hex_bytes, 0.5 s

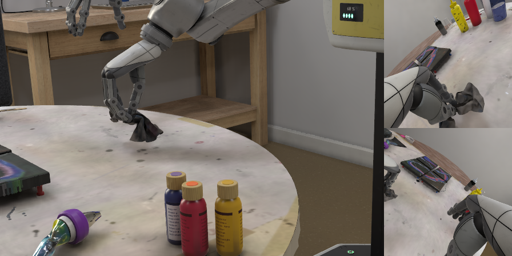R -218 145 1451, 0 100 0, -78 0 -62, 104, tips 9 -10 133, 25 112 135, 7 113 135, -11 113 131. L -143 288 1182, -1 100 0, 96 1 28, 0, tips 17 -43 134, 26 -56 136, 5 -53 136, -11 -52 131. Camera 357, -1 26 96, 100 5 0

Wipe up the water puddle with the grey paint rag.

80080080080080080000080080080080080080080080080080080080054E80F75B7FC8056C3FF7800800800800800800800800800800800800
